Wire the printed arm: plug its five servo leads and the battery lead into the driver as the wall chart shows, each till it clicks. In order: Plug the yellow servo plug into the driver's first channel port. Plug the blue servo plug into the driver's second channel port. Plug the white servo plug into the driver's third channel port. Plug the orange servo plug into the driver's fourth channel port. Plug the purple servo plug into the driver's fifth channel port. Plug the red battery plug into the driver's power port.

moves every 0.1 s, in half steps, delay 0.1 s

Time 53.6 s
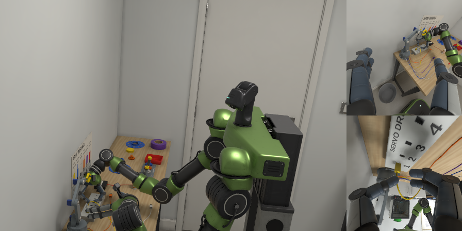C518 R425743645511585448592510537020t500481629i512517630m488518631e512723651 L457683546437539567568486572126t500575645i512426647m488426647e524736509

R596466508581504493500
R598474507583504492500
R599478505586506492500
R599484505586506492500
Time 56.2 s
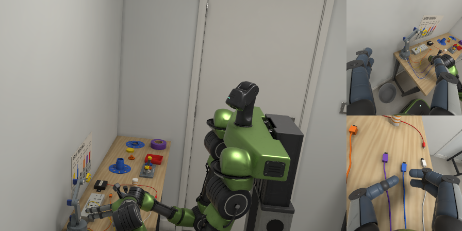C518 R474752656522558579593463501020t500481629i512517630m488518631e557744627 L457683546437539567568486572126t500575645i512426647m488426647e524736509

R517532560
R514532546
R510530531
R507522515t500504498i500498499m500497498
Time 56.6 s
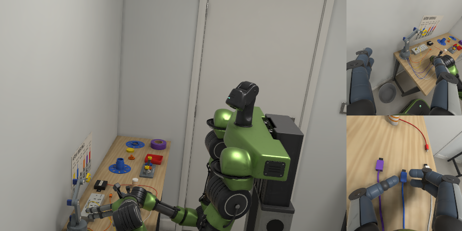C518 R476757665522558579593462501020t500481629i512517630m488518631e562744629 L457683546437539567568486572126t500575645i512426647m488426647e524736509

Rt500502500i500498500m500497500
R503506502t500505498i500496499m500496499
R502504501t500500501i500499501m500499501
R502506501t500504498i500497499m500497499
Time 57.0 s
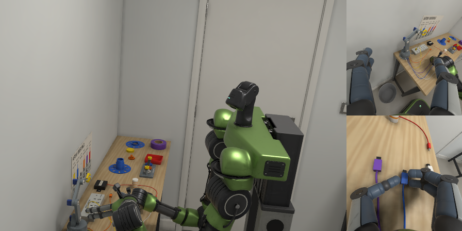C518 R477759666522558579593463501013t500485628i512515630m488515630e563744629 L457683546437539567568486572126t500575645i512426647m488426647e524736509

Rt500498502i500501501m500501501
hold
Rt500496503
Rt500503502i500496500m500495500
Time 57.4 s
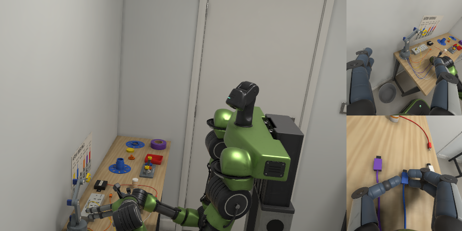C518 R476759666522558579593463501012t500486628i512515630m488515631e563744629 L457683546437539567568486572126t500575645i512426647m488426647e524736509

R502504501i500495500
Rt500504501i500495500m500495500
Rt500498500i500495500m500500499
Ri500495500m500500499
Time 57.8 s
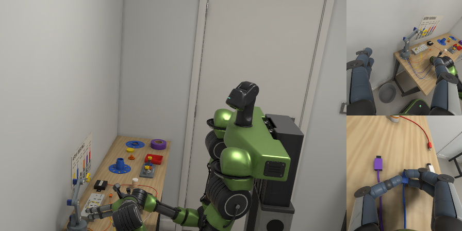C518 R476759666522558579593463501007t500488630i512510631m488513631e563744629 L457683546437539567568486572126t500575645i512426647m488426647e524736509

Ri500495500
Ri500495500
Ri500495500
Ri500495500
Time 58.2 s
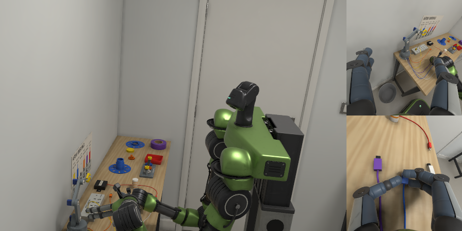C518 R477760666522558579593463501005t500487628i512505631m488514631e563744629 L457683546437539567568486572126t500575645i512426647m488426647e524736509

Rt500502499i500498498m500497498
R502500501t500510495i500494495m500491496
R502478501t500516489i500490491m500486492
R500450500494500501500t500516488i500489492m500484492
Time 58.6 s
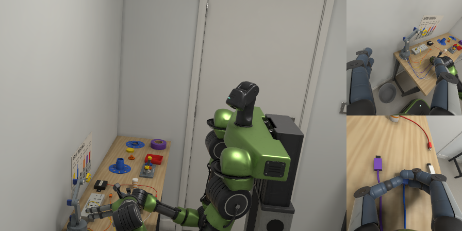C518 R476760666522558579593463501000t500490627i512500628m488514630e564744629 L457683546437539567568486572126t500575645i512426647m488426647e524736509

R488414499476500503500t500514490i500492495m500485492
R473394496453498504500t500510494i500496498m500487494
R449402493433498505500t500512493i500495498m500485493
R425424489422496504500t500513491i500494496m500484492
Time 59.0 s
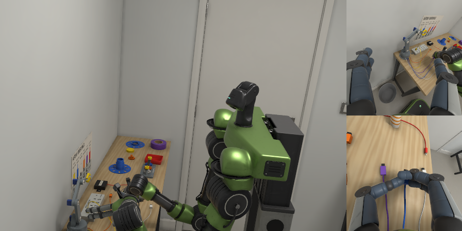C518 R474747666521570568593465508000t500491626i512497626m488514631e557744629 L457683546437539567568486572126t500575645i512426647m488426647e524736509

R407450487416494505500t500514490i500493495m500483491
R400470486413494506500t500514490i500492495
R397482487411496506500
R395488486411496506500t500514490m500482490
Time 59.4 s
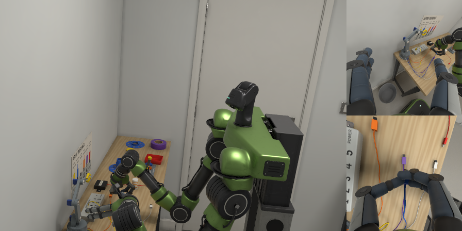C518 R458740662517594529594475525000t500492626i512496626m488514631e533738636 L457683546437539567568486572126t500575645i512426647m488426647e524736509

R394490485411496506500
R394494485409496508500
R392496484409498508500
R393500479412498507500
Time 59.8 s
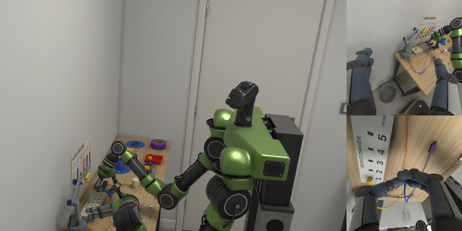C518 R440738658515597479593493536000t500492626i512496627m488514631e518729648 L457683546437539567568486572126t500575645i512426647m488426647e524736509

R398520468425500506500
R409542456441500505500
R437556454463502504500
R465556456
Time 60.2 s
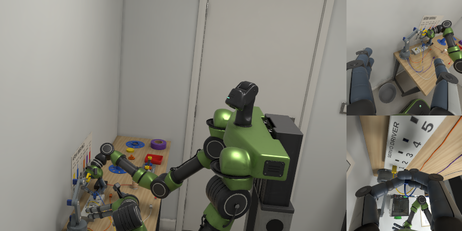C518 R425740654514582445593509537000t500492626i512496627m488514631e509719656 L457683546437539567568486572126t500575645i512426647m488426647e524736509

R487542469
Rt500513491i500494496m500483491
Rt500510494i500496498m500486493
Rt500506497i500499500m500489495
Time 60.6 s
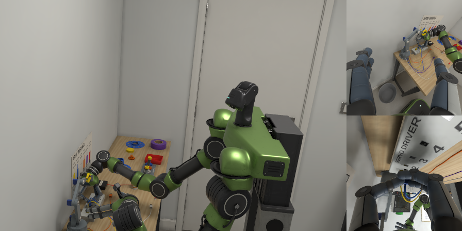C518 R420747648513578438593513535000t500492626i512496627m488514631e508719655 L457683546437539567568486572126t500575645i512426647m488426647e524736509

Rt500505498m500490496
Ri500499499
Rt500506497m500490495
hold
hold
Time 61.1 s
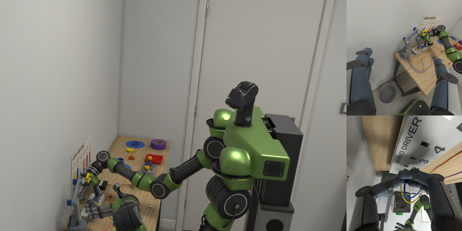C518 R420748648512578439593513535000t500491627i512498628m488514632e508719655 L457683546437539567568486572126t500575645i512426647m488426647e524736509

hold
hold
R503502499503494499500
R503504499504490501500
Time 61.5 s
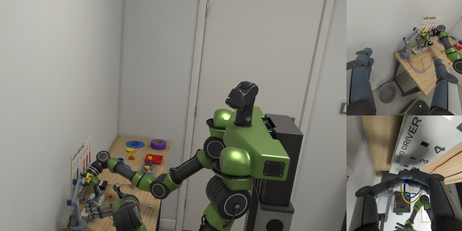C518 R420748648512578439593513535000t500491628i512498628m488514632e508719655 L457683546437539567568486572126t500575645i512426647m488426647e524736509

R501506498504490501500
R501508498
R501508498
R503506499
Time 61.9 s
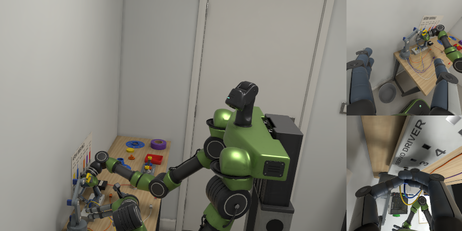C518 R420749648515579441591512540000t500491628i512498628m488514632e507718655 L457683546437539567568486572126t500575645i512426647m488426647e524736509

R503506499
R503506499
R503508499t500507496
R503510499
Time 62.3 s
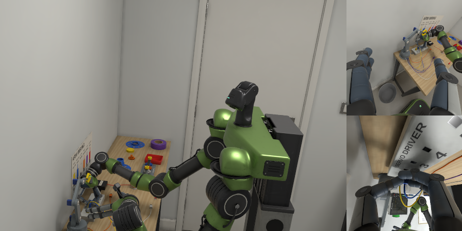C518 R420750648515579441591512540000t500491628i512498628m488514632e507718655 L457683546437539567568486572126t500575645i512426647m488426647e524736509

R503512499t500509494i500496498m500488494
R503514499t500511493i500495497m500487494
R501514498t500512492i500494496m500485493
R502516497t500514490i500493495m500484491
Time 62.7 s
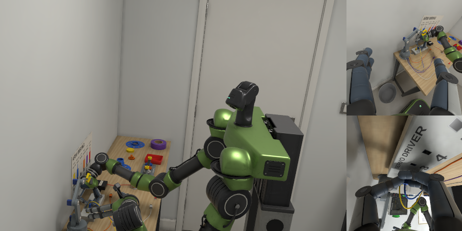C518 R420751648515579441591512540000t500491627i512497628m488514631e507718655 L457683546437539567568486572126t500575645i512426647m488426647e524736509

R502516497t500515489i500492494m500482490
R504516498t500516488i500492494
R504514498t500515489
Rm500481490
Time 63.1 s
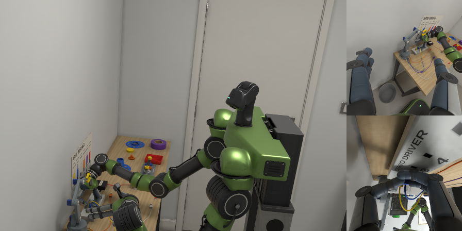C518 R420753648515579441591513540000t500492626i512496627m488514631e507718655 L457683546437539567568486572126t500575645i512426647m488426647e524736509

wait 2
R504506498
R504498498t500511492i500494496m500485492
Rt500504498i500498499m500494498
R504496498t500499500i500501500m500501500
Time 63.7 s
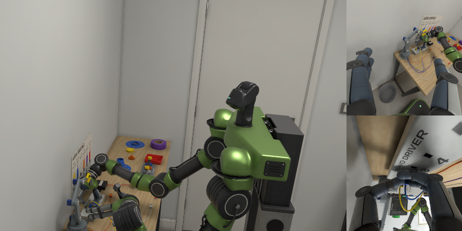C518 R420753648515579441591512540000t500492626i512495627m488514631e507718654 L457683546437539567568486572126t500575645i512426647m488426647e524736509

Rt500498500i500502500m500502500
Rt500497500i500503500m500503500
Rt500496500i500504500m500504500
Rt500493501i500517502m500507499
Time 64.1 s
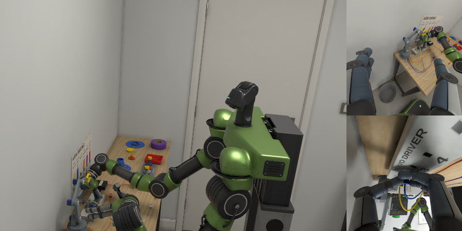C518 R420752648515579441591512540000t500489626i512498627m488516632e507719654 L457683546437539567568486572126t500575645i512426647m488426647e524736509

Rt500494502i500518503m500503499
Rt500495502m500499499
Ri500508502
R502496501t500498501i500505501
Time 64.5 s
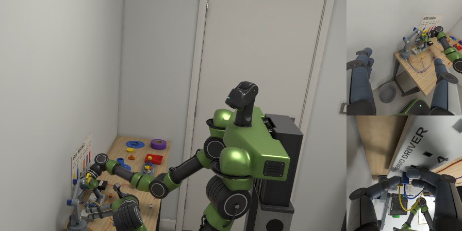C518 R420752647515579441591512540017t500483628i512513629m488521631e507719654 L457683546437539567568486572126t500575645i512426647m488426647e524736509

R504482508t500499501i500504502
R514464519503500499500i500504502
R542450527513500502500i500501501
R576448531528498502500
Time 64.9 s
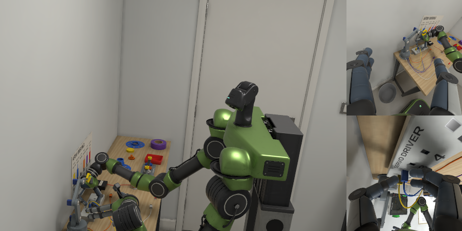C518 R421750649515579441591512540021t500481629i512518631m488519631e507718655 L457683546437539567568486572126t500575645i512426647m488426647e524736509

R604460521549498503500
R617476513568498501500
R623488505579498502500
R624494501587498502500
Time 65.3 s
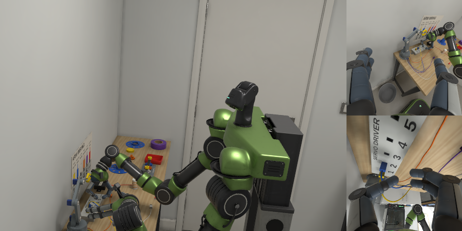C518 R435744654514591462590504542021t500481629i512519631m488518631e516727651 L457683546437539567568486572126t500575645i512426647m488426647e524736509

R624496501588498503500
R623498502588500503500
R623500502588500503500
R623500502588500503500
